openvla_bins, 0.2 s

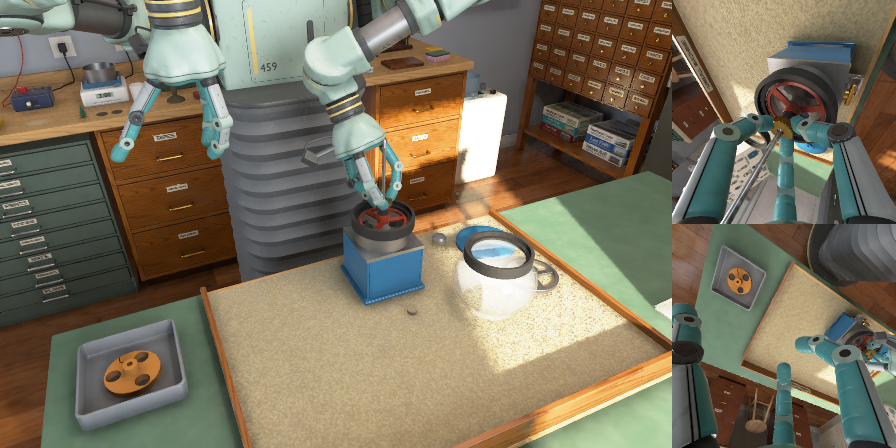R -177 -105 642, 3 84 55, 92 -24 31, 82, tips 0 -101 137, 20 12 146, -20 11 146. L 80 -44 844, 40 89 23, -67 11 73, 17, tips 0 16 146, 16 -11 147, -14 -4 144. Base. Camera 1393, -3 -84 -55

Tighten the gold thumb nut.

128 128 128 128 128 128 148 128 128 128 128 128 128 128 128 128 128 128 128 128 143 137 3 128 126 127 125 129 126 130 129 126 128 128 128
